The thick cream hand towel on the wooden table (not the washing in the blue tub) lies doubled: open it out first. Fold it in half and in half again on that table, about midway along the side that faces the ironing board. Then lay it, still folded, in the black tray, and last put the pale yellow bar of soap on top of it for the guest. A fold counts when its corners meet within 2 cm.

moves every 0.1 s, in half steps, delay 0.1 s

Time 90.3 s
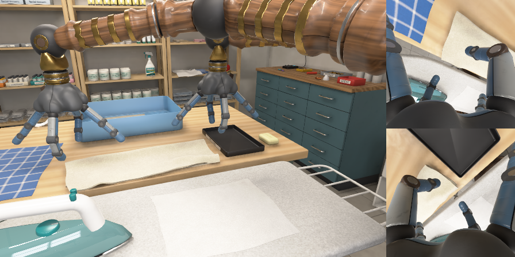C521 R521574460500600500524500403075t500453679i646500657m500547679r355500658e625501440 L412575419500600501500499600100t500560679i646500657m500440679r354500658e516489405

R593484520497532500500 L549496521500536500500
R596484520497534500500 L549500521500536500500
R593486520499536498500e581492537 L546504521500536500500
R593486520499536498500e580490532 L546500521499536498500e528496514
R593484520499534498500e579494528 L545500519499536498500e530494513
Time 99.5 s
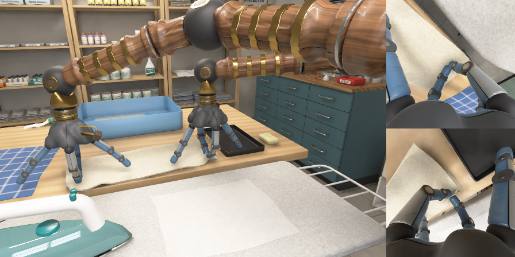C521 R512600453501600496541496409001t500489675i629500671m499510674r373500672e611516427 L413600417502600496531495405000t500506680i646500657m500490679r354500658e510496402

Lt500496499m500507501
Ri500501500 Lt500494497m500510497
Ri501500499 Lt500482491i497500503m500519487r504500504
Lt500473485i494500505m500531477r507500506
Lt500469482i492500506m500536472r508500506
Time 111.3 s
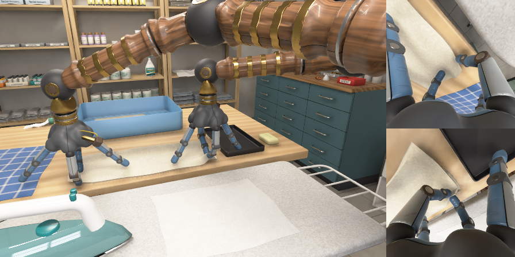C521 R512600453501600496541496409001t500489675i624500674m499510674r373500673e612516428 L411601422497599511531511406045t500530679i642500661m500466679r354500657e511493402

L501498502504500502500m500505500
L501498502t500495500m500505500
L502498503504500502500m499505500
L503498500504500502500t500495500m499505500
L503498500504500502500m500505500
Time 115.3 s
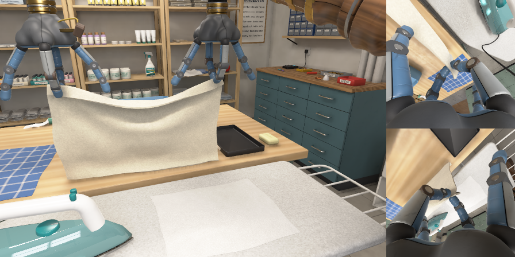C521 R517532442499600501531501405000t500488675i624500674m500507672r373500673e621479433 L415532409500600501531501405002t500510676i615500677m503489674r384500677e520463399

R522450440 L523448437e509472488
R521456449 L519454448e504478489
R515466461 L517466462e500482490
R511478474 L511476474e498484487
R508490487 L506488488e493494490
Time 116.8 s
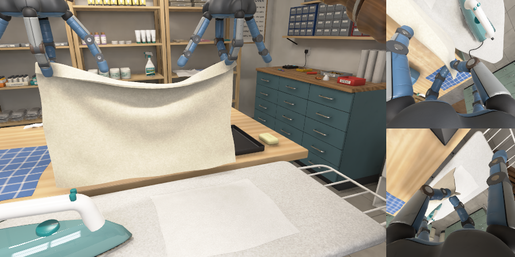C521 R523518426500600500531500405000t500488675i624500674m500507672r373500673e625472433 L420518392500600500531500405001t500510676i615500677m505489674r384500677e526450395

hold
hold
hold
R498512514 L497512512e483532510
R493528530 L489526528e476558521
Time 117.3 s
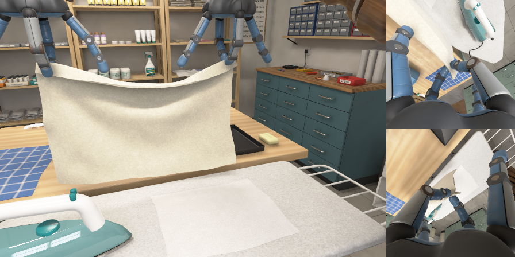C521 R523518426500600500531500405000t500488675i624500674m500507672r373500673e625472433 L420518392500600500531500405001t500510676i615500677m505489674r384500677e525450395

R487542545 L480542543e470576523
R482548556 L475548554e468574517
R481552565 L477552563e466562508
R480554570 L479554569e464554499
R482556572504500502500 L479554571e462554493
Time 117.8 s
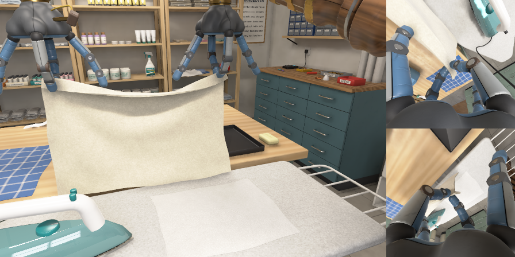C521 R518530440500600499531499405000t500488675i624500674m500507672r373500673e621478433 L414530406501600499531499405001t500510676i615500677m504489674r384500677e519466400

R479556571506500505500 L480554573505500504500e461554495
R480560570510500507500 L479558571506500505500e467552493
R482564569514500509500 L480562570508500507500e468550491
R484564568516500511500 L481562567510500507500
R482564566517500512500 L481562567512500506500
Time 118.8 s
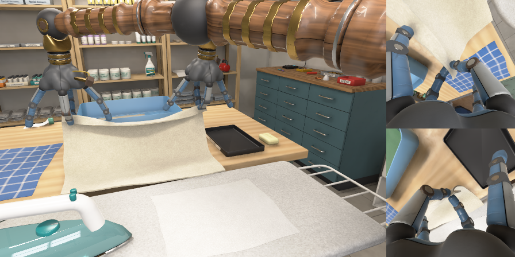C521 R505565479487597520530523407000t500488675i624500674m499507672r373500673e613499430 L401566445493599512531513406001t500510675i615500677m504489675r384500677e504493396

R484540562526500515500e496528498 L484536562525500516500e490526497
R484538558525500516500e492530496 L482534559525500516500
R485534554522500516500 L483532553524498515500
R488526544520500513500 L487524542520498513500
R493518530514500509500 L493514530514500509500
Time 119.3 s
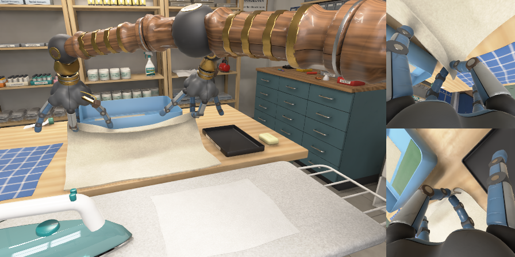C521 R499577497475588540526545415000t500488675i624500674m499507672r373500673e615505432 L395577463481593532528536411001t500510675i615500677m504489675r384500677e504500397

R500508513508500507500 L499504516
R504498502
hold
hold
L505494496501500502500
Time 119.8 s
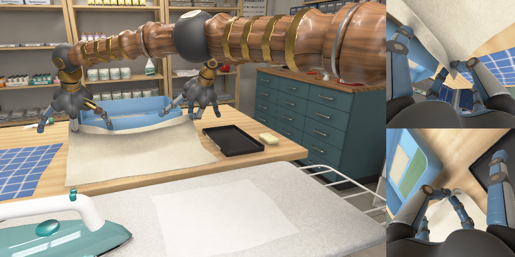C521 R497580502472585545523552418000t500488675i624500674m499507672r373500673e615508432 L394580468478590537527542413001t500510675i615500677m503489675r384500677e504502397

hold
hold
hold
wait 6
R507496492 L505496494
R512496476494500495500 L510496477493500498500
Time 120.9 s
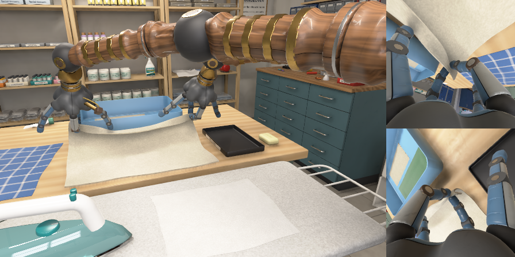C521 R497580502471585545523552418000t500488675i624500674m499507672r373500673e615508432 L394579468478590538526543413001t500510675i615500677m503489675r384500677e505501397

R517494460486500491500 L517494460487500492500
R521494441480500490500 L522494446482500489500
R526496435478500487500 L524496436476500485500
R526496432475500484500 L526496432474498485500
R525498431474500482500 L525500431475500487500
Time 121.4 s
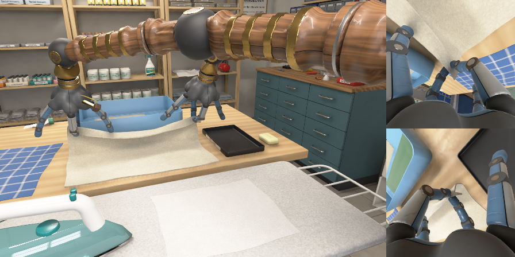C521 R501579490478592533527538412000t500488675i624500674m499507672r373500673e616506433 L397579457485596525529529409001t500510675i615500677m503489675r384500677e504500397

R523502435476500485500 L526504438480500487500e478508481
R522508440479500489500 L524510442482500489500
R523514445480500487500 L522512446483500490500
R523520447483500488500 L523518450486500491500
R520522450484500489500 L519520453490500493500
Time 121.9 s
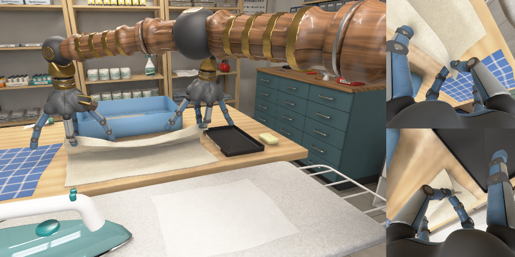C521 R507582473491599513530516406000t500488675i624500674m499507672r373500673e613507430 L403582440495600507531508405001t500510676i615500677m503489675r384500677e504501397

R521520454487500492500e480512477 L518520454491500494500
R519518458490500493500e485510484 L517518460
R518518464492500493500e488512484 L516516465496500498500
R515518466494500495500 L516516468
R512510473495500496500 L511508472
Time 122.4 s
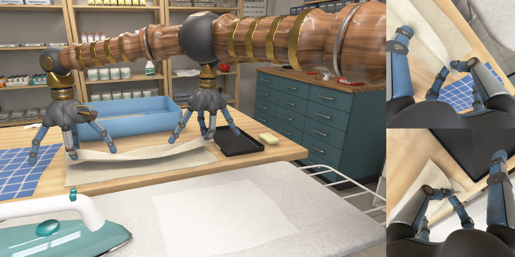C521 R511588461498600503531503405000t500488675i624500674m499507672r373500673e613510429 L407589429500600501531501405001t500510676i615500677m503489675r384500677e508503400

R511508482 L510506483
L505500494
hold
hold
hold
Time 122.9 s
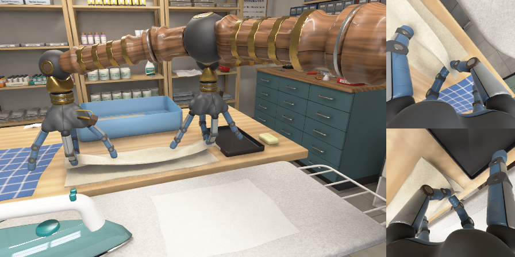C521 R512590458500600500531500405000t500488675i624500674m499507672r373500673e613511430 L408590425500600500531500405001t500510676i615500677m503489675r384500677e510503402

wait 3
Rt500514491m501484489r497500498 Lt500485490i501500500m497521485
Rt500503496m501496496r495500496 Lt500497495i509500496m497509492r492500496
Rt500482502i513500491m501521505r490500493 Lt500517501i521500489m497484501r481500490
Rt500472503i520500485m501532506r483500487 Lt500531503i523500486m497467504r477500486
Rt500473503i520500485m501533507r483500487 Li521500485m497462506r479500486
Rt500479502m500527504r490500491 Lt500524502i513500489m499473504r486500488
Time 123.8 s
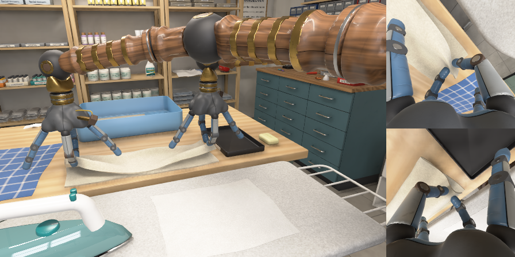C521 R512590458500600500531500405027t500474677i630500670m500521675r367500668e613511430 L408590425500600500531500405027t500524676i633500668m501478675r368500669e510503402

Ri508500493r493500493 Lt500511501m500488502
Ri505500496r496500496 Lm500497500
Ri505500496
hold
hold
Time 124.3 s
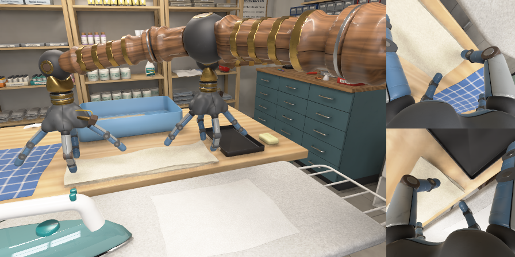C521 R512590458500600500531500405075t500453679i642500661m500547679r354500657e613511430 L408590425500600500531500405076t500548679i646500658m500452679r355500657e510503402

hold
hold
R506496498 L502496499
hold
hold
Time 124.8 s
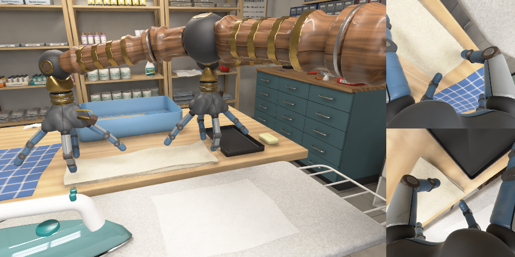C521 R512590458500600500531500405075t500453679i646500657m500547679r354500657e614511430 L408590426500600500531500405076t500548679i646500657m500452679r355500657e509503401

R505498496
L502496499
R506496498
hold
hold
L502496499
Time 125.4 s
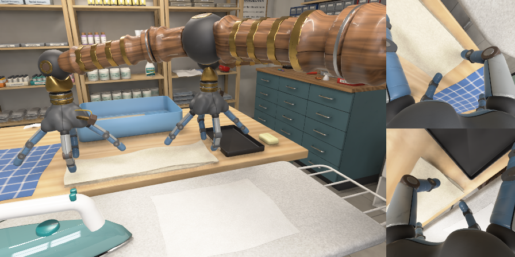C521 R512590458500600500531500405075t500453679i646500657m500547679r354500657e614511431 L408590426500600500531500405076t500548679i646500657m500452679r355500657e509503401

R506494498 L502494499t500503499m500497500
R509480498 L500476497t500508499m500492500e485490486
R510462500 L498454497t500512500m500488500
R513450500 L496440495500498500500
R513448500 L499442496500496500500
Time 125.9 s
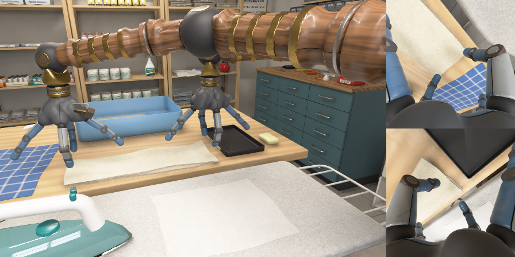C521 R513584458500600500531500405075t500453679i646500657m500547679r354500657e615509432 L406584426500600500531500405093t500557679i646500657m500444679r355500657e508499400

R517454502498504501500 L506452498500492500500
R525460503498506501500 L514464502500486500500
R540468510500512500500e528480524 L526478505500478500500
R556474511499518498500e543482533 L540490510500470500500
R572480516497526500500e555488543 L546498511500464500500
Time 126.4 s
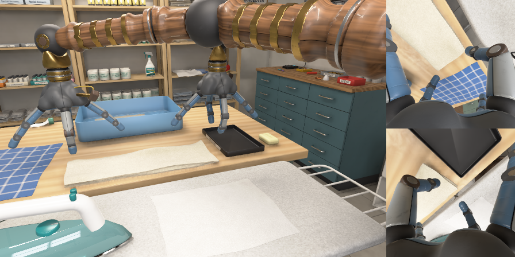C521 R520574460500600501524501403075t500453679i646500657m500547679r354500657e623503439 L410574426500600500545500411100t500560679i646500657m500440679r355500657e511494402

R583484517498530501500 L547500512500462500500
R589486518500532500500 L546500511500462500500
R589484518499532498500e575494539 L544498512500462500500e532500519
R589486518496532498500e573492533 L544500512500462500500e532502519
R587486519497532500500e573494530 L544498512499464498500e530506517
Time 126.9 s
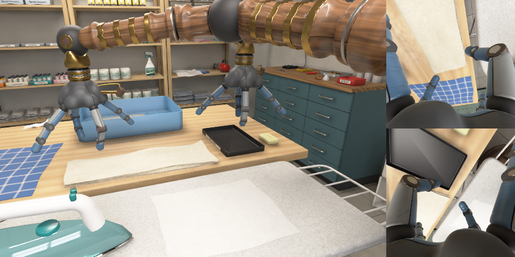C521 R543570465499600501495501400075t500453679i646500657m500547679r354500657e646499453 L422575430500600501575501433100t500560679i646500657m500440679r355500657e524492410

R587486519499532498500e573494527 L546500511499464498500e532506516
R590486520499532498500e573494523 L546500511500462500500e533506517
R589486518499532498500e575494519 L544500512500462500500e535506516
R587486519497532500500e572494516 L544498512500464500500e532508516
R587486519497532500500e572494513 L544500512499464498500e532508513
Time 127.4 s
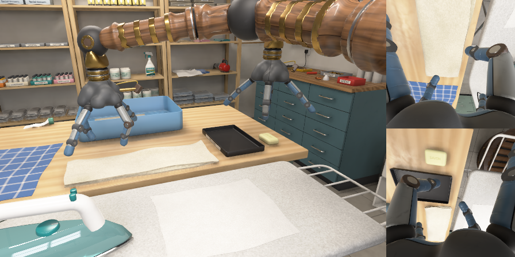C521 R567566470499600501464501407075t500453679i646500657m500547679r354500657e670495460 L434576434500600501594500465100t500560679i646500657m500440679r355500657e535491416

R587486519499532498500e574494509 L546502511499464498500e532508513
R587486519499532498500e572494506 L544500512500464500500e535508513
R587486519499532498500e572494503 L544500512500462500500e534506512
R586488518499530498500e570494500 L545500513500462500500e534508512
R580488517499528498500e566494498 L544498512500464500500e536508511
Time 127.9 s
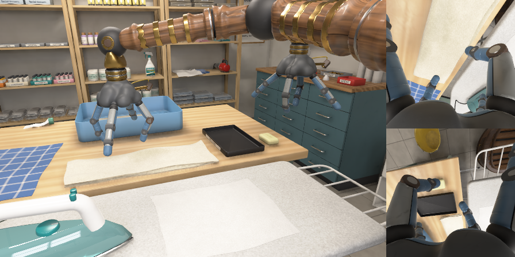C521 R591563476499600501437500422075t500453679i646500657m500547679r354500657e693492463 L446576437500600500600500501100t500560679i646500657m500440679r355500657e547491420

R569488515499526498500e555496496 L542498509500466500500e530510510
R557490512499520498500e545498496 L536500508500470500500e525506506
R544492509499516498500e532500496 L529502508499478498500
R532494506499512498500e525498496 L521500504499484498500
R517496502e507504500 L510500500500492500500
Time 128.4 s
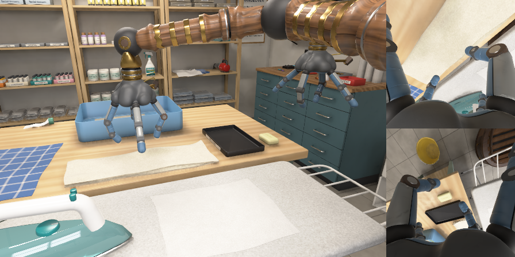C521 R607561480500600500422500437075t500453679i646500657m500547679r354500657e709490461 L455577440500600500596500529100t500560679i646500657m500440679r355500657e557491422

Re498504501
R500500497500500500500 L500498497500500500500
hold
L502502499t500503500m500497500
L503520498t500505500m500495500
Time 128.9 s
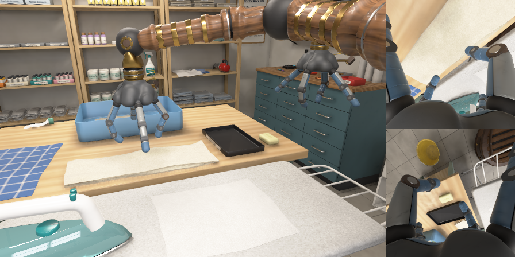C521 R608561480500600500422500438075t500453679i646500657m500547679r354500657e711490461 L456577441500600500595500531100t500560679i646500657m500440679r355500657e558491423

R502498499 L505542494500502500500
L505556494
L505558494500502500500e494534502
L504548495e493524500
L504536495
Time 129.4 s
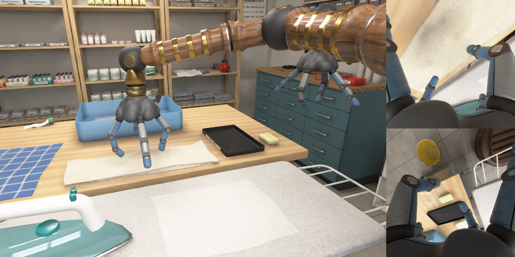C521 R608561480500600500422500438075t500453679i646500657m500547679r354500657e711490461 L457590440500600500595500530109t500564679i646500657m500436679r355500657e558498423

L502530496
L503530498
L502528499
L502524499
L500514497
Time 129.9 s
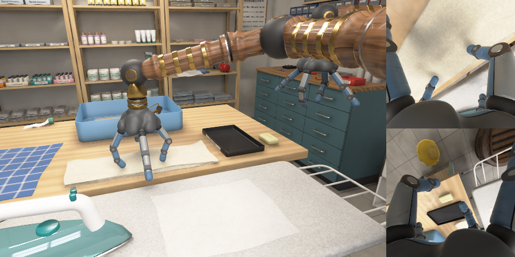C521 R608561480500600500422500438075t500453679i646500657m500547679r354500657e711490461 L457599439500600500595500530109t500564679i646500657m500436679r355500657e557503423

hold
hold
Lt500495500m500505500
hold
Lt500495500
Lt500495500m500505500
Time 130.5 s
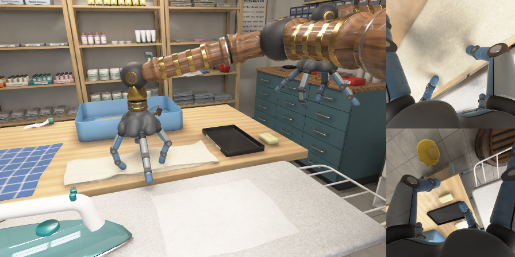C521 R608561480500600500422500438075t500453679i646500657m500547679r354500657e711490461 L457600439500600500595500530104t500561679i646500657m500438679r355500657e557504423

Lt500495500m500505500
Lt500494500
Lt500494500m500505500
Lt500494500m500505500
Lt500494500
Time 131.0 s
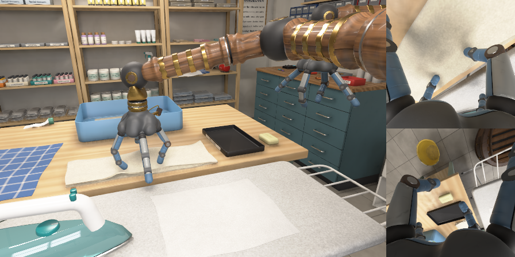C521 R608561480500600500422500438075t500453679i646500657m500547679r354500657e711490461 L457600439500600500595500530092t500554679i646500657m500442679r355500657e557504423

Lt500494500m500505500
Lt500494500m500505500
Lt500494499m500505500
Lt500493499m500505500
Lm500505500
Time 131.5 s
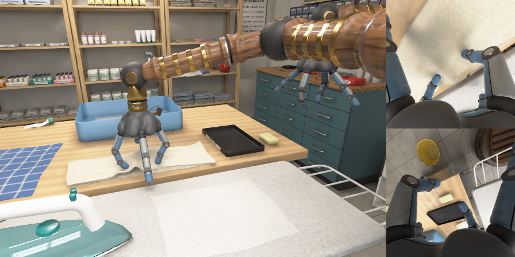C521 R608561480500600500422500438075t500453679i646500657m500547679r354500657e711490461 L457600439500600500595500530083t500548679i646500657m500446679r355500657e557504423

Lt500495500m500506500
Lt500495500
Lt500495500m500506500
Lt500494500m500506500
Lt500494500m500507500
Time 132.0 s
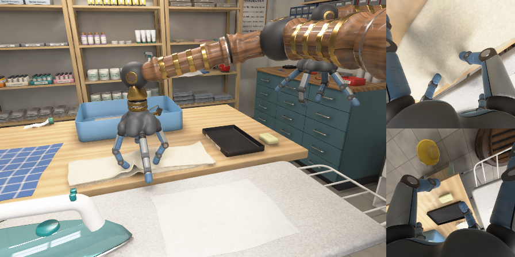C521 R608560480500600500422500438075t500453679i646500657m500547679r354500657e711490461 L457600439500600500595500530072t500541679i646500657m500449680r355500657e557504423

Lt500494500m500507499
Lt500493499m500508499
Lt500493499m499508499
Lt500494499
Lt500495500m499506500
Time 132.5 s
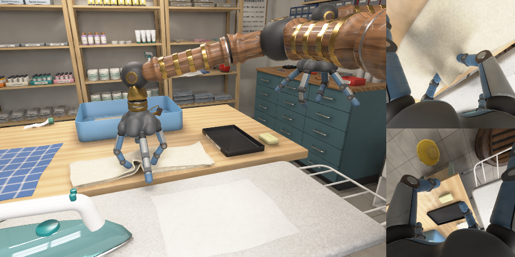C521 R608561480500600500422500438075t500453679i646500657m500547679r354500657e711490461 L457600439500600500595500530057t500533679i646500657m500456679r355500657e558504423

Lt500495500m500506500
Lt500495500m500506500
Lt500494499m500507499
Lt500494499m500507499
Lt500494499m500507499
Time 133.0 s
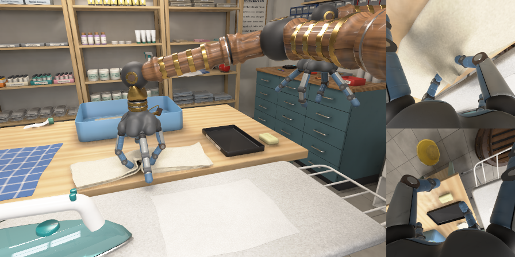C521 R608561480500600500422500438075t500453679i646500657m500547679r354500657e711490461 L457600439500600500595500530045t500527679i646500657m500462679r355500657e557504423

Lt500495500
Lt500495500m500506500
Lt500495500m500506500
Lt500494500m500506500
Lt500494499m500507499
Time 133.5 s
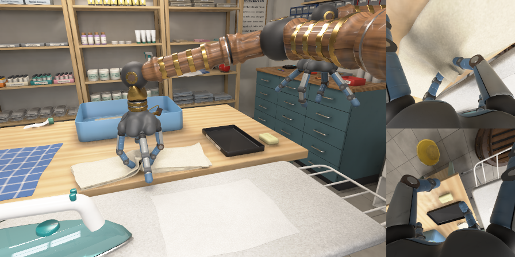C521 R608560480500600500422500438075t500453679i646500657m500547679r354500657e711490461 L457600439500600500595500530034t500520679i646500657m500467680r355500657e557504423

Lt500493499m500508499
Lt500493499m500503499
hold
Lt500494499
Lt500493499
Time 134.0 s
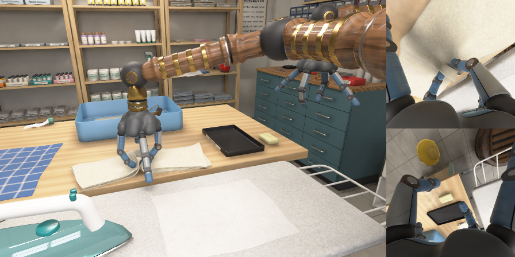C521 R608561480500600500422500438075t500453679i646500657m500547679r354500657e711490461 L457600439500600500595500530025t500514680i646500657m500470680r355500657e557504423

hold
Lt500494496i499500501m500509496
Lt500487491i495500504m500522490r502500502
Lt500480486i493500506m500533482r505500504
Lt500481487i492500506m500532482r507500506
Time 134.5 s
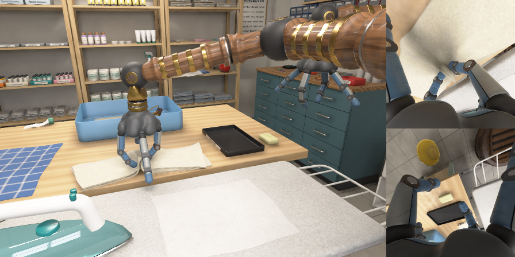C521 R608561480500600500422500438075t500453679i646500657m500547679r354500657e711490461 L457600439500600500595500530010t500505676i643500659m500476677r355500658e557504423

Li492500506m500528483r508500506
Li492500506r508500506
Li492500505r508500506
Li492500505r508500505
L502500499i492500505r508500505
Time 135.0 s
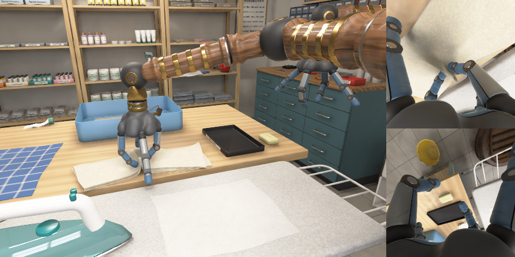C521 R608560480500600500422500438075t500453679i646500657m500547679r354500657e711490461 L457600439500600500595500530007t500504675i631500668m500478677r366500667e557505423

Li492500505r508500505
Li492500504r507500504
Li492500504r507500504
Li493500504r507500504
Li495500503
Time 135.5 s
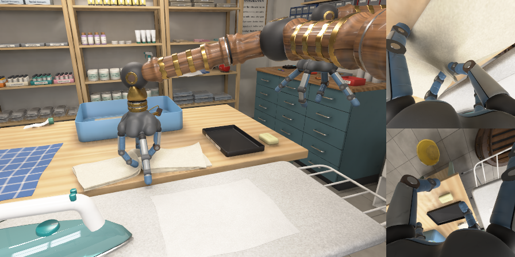C521 R608560480500600500422500438075t500453679i646500657m500547679r354500657e711490461 L457600439500600500595500530007t500504675i620500675m500478677r377500673e557505423

Lr505500503
Lr504500502
hold
hold
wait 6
Re496504501 L502478499e496488498
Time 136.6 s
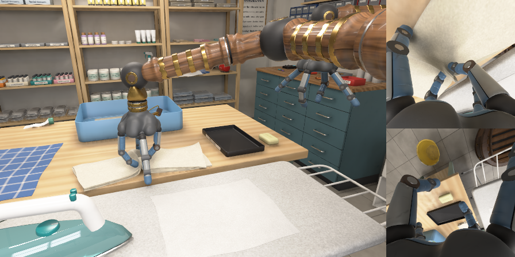C521 R608561480500600500422500438075t500453679i646500657m500547679r354500657e711490461 L457600439500600500595500530007t500504675i616500677m500478677r384500677e557505423

L502456499e502476499
L500436500e499470498
L500426500e500466497
L500424500e498468497
L500424500e499466496
